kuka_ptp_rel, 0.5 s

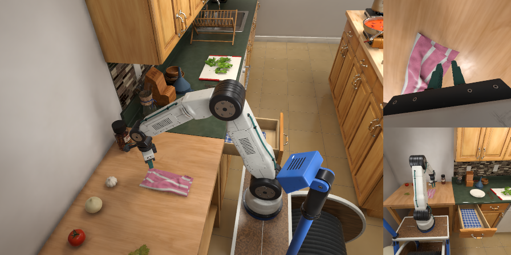R joints 1 18 107 -1 55 -38, 784 -46 983, 1 -1 -100, 61 -80 1, 22. Camera 305 666 1924, 24 -71 -66, -96 -26 -8

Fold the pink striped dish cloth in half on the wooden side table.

PTP_REL {A1 -0.29, A2 0.52, A3 3.78, A4 -3.22, A5 -5.78, A6 12.39}
GRIP(16.7)
